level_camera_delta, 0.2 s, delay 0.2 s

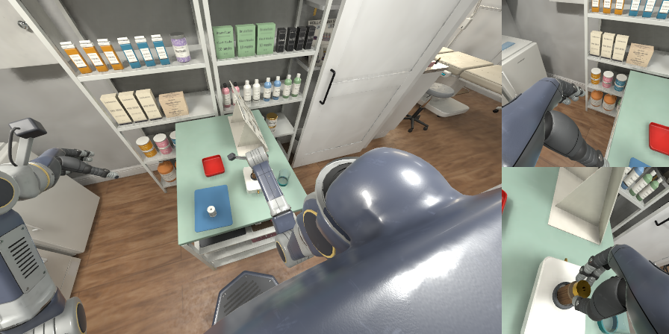R 24 650 501, 1 100 -1, 13 1 99, 19, tips 15 29 125, 25 63 126, 6 64 125, -10 41 58, -21 40 52. L -403 349 281, 29 81 51, 84 4 -54, 96, tips 15 12 123, 21 -106 124, 4 -106 125, -13 -107 122, -28 -104 102. Base. Head -36 52. Camera 760, 0 79 62, 100 0 0

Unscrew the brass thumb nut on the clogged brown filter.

R500501500500406501485t501518495i498490497m500493498r499502498l500501499 L500500500500500500500 B500500500 E500499
